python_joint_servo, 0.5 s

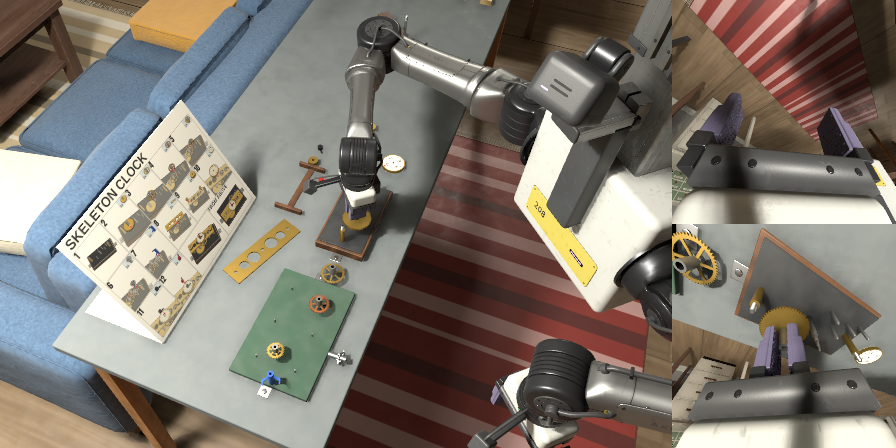R joints 86 65 -93 130 -95 86 -112, 389 -281 891, 0 0 -100, -5 -100 0, 12. L joints -16 129 26 125 124 -74 45, 377 311 1086, 0 0 -100, 0 -100 0, 94. Torso joints 406. Base. Camera 731 486 1946, -22 -56 -80, -93 36 0
right.servo_j([1.501, 1.142, -1.620, 2.271, -1.664, 1.506, -1.956])
right.gripper.move(0.012)
left.servo_j([-0.277, 2.252, 0.459, 2.190, 2.172, -1.285, 0.785])
left.gripper.move(0.094)
torso.move(0.406)
base.move(0.000, 0.000, 0.000)

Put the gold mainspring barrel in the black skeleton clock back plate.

right.servo_j([1.447, 1.136, -1.644, 2.259, -1.727, 1.464, -1.956])
right.gripper.move(0.008)
